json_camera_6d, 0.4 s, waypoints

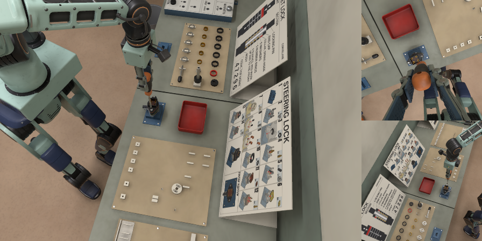R -111 -127 889, 0 49 87, -29 84 -46, 31. Base. Camera 1768, 0 -49 -87
{"arm": {"position": [-0.111, -0.127, 0.889], "rotation": [0.956, 0.256, -0.141, -0.293, 0.836, -0.465], "gripper": 0.031}, "base": [0.000, 0.000, 0.000]}

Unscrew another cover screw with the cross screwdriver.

{"arm": {"position": [-0.111, -0.127, 0.888], "rotation": [0.373, 0.812, -0.450, -0.928, 0.326, -0.182], "gripper": 0.022}, "base": [0.000, 0.000, 0.000]}
